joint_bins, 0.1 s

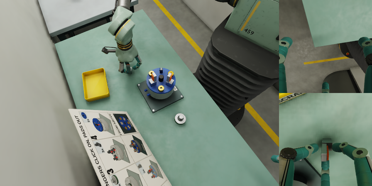R joints 95 63 -97 104 -122 106 -2, 466 -365 50, 0 0 -100, -99 -17 0, 32, tips 0 -25 146, 22 12 146, -20 11 146. L joints 121 50 -105 95 -111 120 -86, 487 303 217, 0 0 -100, 0 -100 0, 142, tips 0 82 147, 71 -41 147, -71 -41 147. Torso joints 280. Base. Camera 731 3 689, -28 -34 -90, -68 73 -6

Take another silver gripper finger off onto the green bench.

129 128 128 128 128 129 128 63 128 128 128 128 128 128 128 128 128 128 128 128 128 128 128 128 255 128 128 128 128 128 128 128 128 128 128 128 128 128
